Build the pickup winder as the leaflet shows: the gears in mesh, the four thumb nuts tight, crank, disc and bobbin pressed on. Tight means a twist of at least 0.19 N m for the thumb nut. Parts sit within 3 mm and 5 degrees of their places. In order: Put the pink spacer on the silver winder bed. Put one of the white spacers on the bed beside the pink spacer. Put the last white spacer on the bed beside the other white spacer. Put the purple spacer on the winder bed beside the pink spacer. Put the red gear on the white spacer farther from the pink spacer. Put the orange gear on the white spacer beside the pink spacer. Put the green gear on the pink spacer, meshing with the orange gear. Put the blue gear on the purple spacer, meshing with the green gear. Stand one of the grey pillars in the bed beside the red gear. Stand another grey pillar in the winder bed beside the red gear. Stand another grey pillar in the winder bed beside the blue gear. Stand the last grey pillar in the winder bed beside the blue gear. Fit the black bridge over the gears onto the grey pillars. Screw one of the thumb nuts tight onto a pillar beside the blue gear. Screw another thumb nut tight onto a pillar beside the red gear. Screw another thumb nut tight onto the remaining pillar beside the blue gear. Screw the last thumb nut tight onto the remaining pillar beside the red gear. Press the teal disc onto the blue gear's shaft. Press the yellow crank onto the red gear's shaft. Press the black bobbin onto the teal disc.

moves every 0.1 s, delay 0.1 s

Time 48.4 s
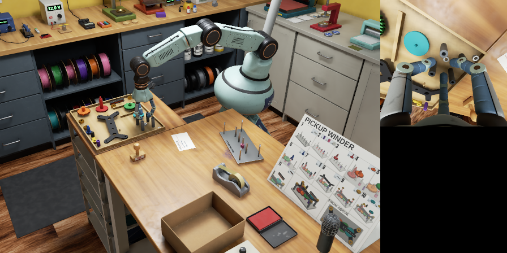C534 R451740629500600500553500415031t500474647i519511647m481511647e525653666

Rt500502499i498499499m502499499
Rt500508499i495497498m505497498
Rt500510497i492495496m507496496
Rt500499502i503502502m497502502
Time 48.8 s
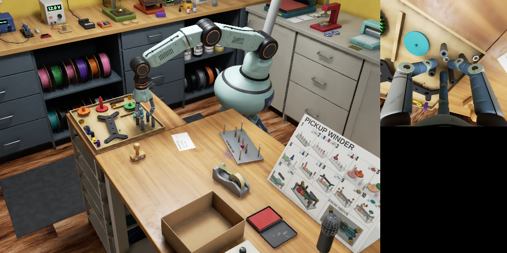C534 R451740629500600500553500415020t500478645i514508645m486508644e525653666

Rt500498501i503502501m497502501
R500501500t500498502i507504503m493504503
R501501500
R501501500
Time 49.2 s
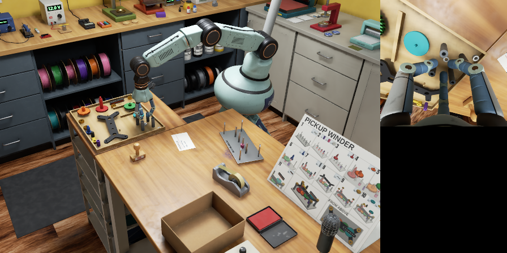C534 R451741629500600500553500415024t500479646i517510646m483510646e525653666

R501501500
hold
hold
hold
R500502500
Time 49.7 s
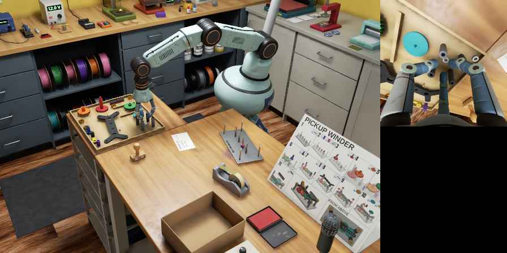C534 R451741629500600500553500415025t500479646i518510646m482510646e525652666

R500504500
R500506500
R500508500
R500509500
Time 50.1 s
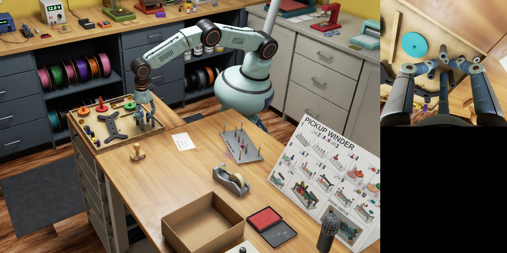C534 R451743629500600500553500415025t500479646i518510646m482510646e525653666

R500509500
R500509500
R500509500
R500509500
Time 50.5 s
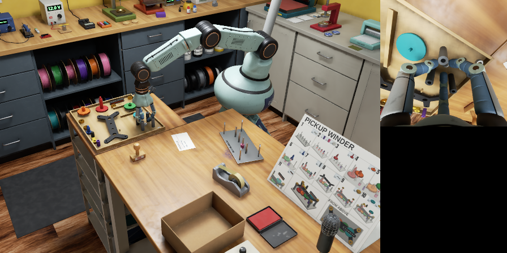C534 R451747629500600500553500415025t500479646i518510646m482510646e524655666

R499508501
R499505501
hold
hold
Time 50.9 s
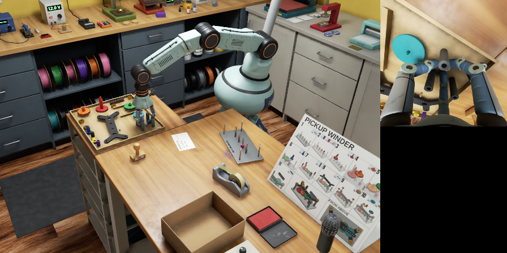C534 R451750629500600500553500415025t500479646i518510646m482510646e524657665

hold
hold
R500501498
R501502497
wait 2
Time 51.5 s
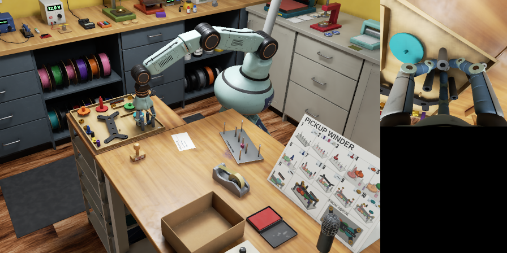C534 R451750628500600500553500415025t500479646i518510646m482510646e524657665

hold
Rt500504500i496498500m503498500
hold
Rt500504500i496498500
Rt500504500i496498500m503498500
Rt500504500i496498500m503498500
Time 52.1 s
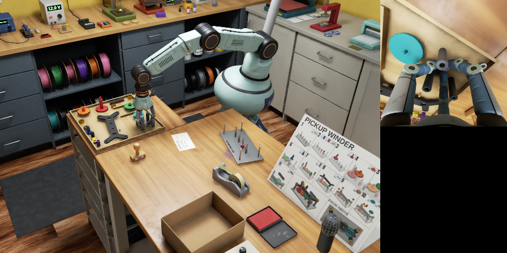C534 R451750628500600500553500415018t500483646i514508646m484509646e524657665

Rt500504500i496498500m503498500
Rt500504500i500499500m499501500
Rt500504500i501500500m499501500
Rt500500499i498499499m502500499
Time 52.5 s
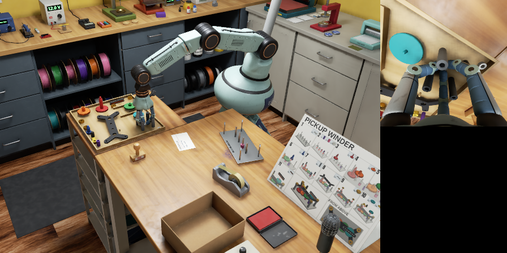C534 R451750628500600500553500415013t500488647i512507647m485508647e524657665

Rt500502498i492496496m507496497
Rt500503497i490495495m509495496
Rt500504498i492496496m507496497
hold
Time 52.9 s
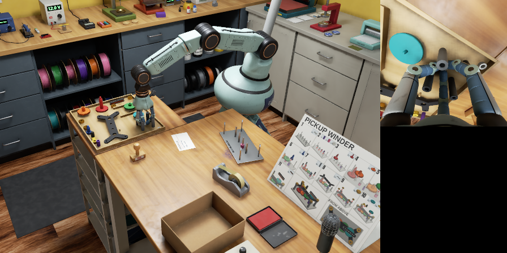C534 R451750628500600500553500415010t500489645i511505646m486507646e524657665

hold
Ri493498497m507497497
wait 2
R500499500t500503499
R500498500
R500495501
R500493501i496498498
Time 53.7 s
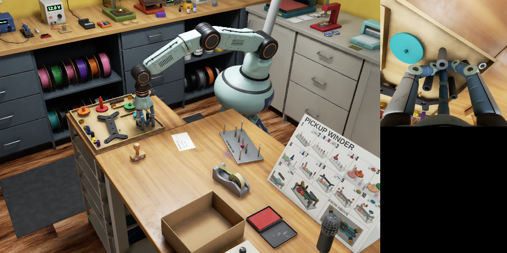C534 R451750628500600500553500415006t500490645i509505645m488506645e524657665

R500493500m502499499
R500492499t500499500i500499500m501500500
R500489500
R501486500m500500501
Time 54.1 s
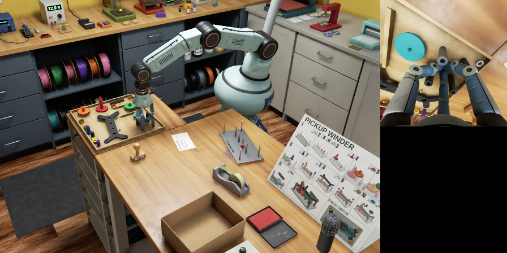C534 R451746628500600500553500415002t500491645i507504644m491505644e524655665

R501484500
R501483500t500501500
R501484500t500501502i499500502m501499502
R500485500
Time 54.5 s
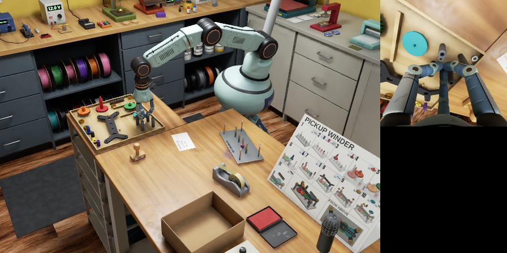C534 R452739629500600500553500415003t500490645i507504645m491505645e526651666

R500491499t500503501i498499501m503499501
R500497500t500505500i497498500m505497500
Rt500501499i499499499m502499499
R500500500t500505497i493496496m507496496
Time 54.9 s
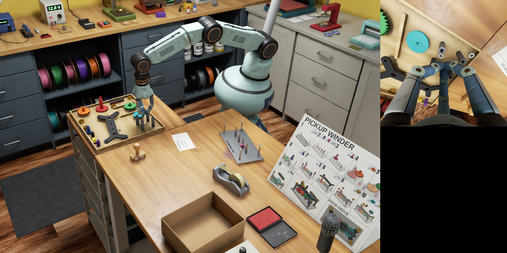C534 R452736629500600500553500415000t500492647i507504647m493504648e526650666

Rt500507497i491494495m509495495
Rt500507497
R501500499
R504499493
R508497484
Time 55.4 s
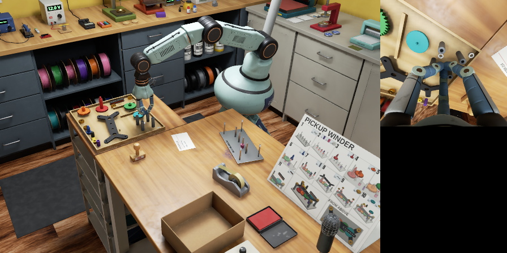C534 R452736627500600500553500415000t500493647i506503647m493504647e526650666

R515495473500499500500
R519494466500498500500
R518494469
R513496479
